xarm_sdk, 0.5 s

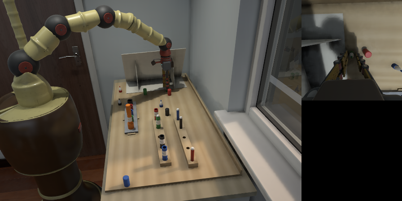R 730 336 58, 0 0 -100, 0 -100 0, 30. Base. Camera 526 -1025 732, 6 87 -49, 99 -10 -7
arm.set_servo_cartesian([729.8, 336.1, 57.6, 179.7, -0.1, 0.2])
arm.set_gripper_position(192)
base.move(0.0, 0.0, 0.0)

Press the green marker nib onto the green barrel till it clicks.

arm.set_servo_cartesian([729.8, 335.7, 36.8, 179.8, -0.1, 0.2])
base.move(0.2, -0.1, 0.0)
